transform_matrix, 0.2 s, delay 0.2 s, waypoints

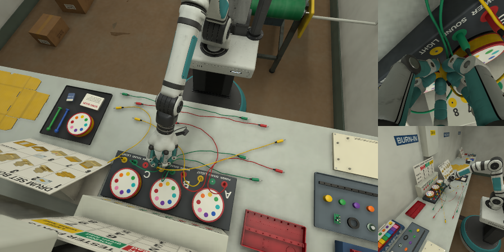R 688 -71 88, 62 -9 -78, 78 -4 63, 17, tips 0 -16 147, 15 -5 147, 10 13 147, -11 13 147, -15 -5 146. Base. Camera 808 116 819, -37 -15 -92, -24 97 -6
matrix: 0.090 0.779 0.621 0.688 0.995 -0.043 -0.090 -0.071 -0.044 0.626 -0.779 0.088; gripper: 0.017; thumb: 0.000 -0.016 0.147; index: 0.015 -0.005 0.147; middle: 0.010 0.013 0.147; ring: -0.011 0.013 0.147; little: -0.015 -0.005 0.146
base: 0.000 0.000 0.000

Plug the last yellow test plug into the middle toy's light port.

matrix: 0.089 0.779 0.620 0.687 0.996 -0.051 -0.079 -0.069 -0.030 0.624 -0.781 0.080; gripper: 0.003; index: 0.016 -0.005 0.147; middle: -0.003 0.012 0.142; ring: 0.002 0.011 0.143
